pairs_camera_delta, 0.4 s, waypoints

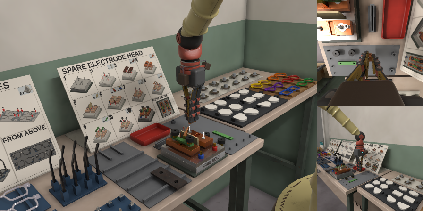R 115 36 1088, 6 92 38, -69 -24 68, 9. Base. Camera 1342, -5 -92 -38

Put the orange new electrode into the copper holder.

position x=-3 y=-27 z=-71 rotation rx=-0.2 ry=+0.1 rz=-0.1 grip=-2 | base forward=+1 left=-1 turn_left=+0.0
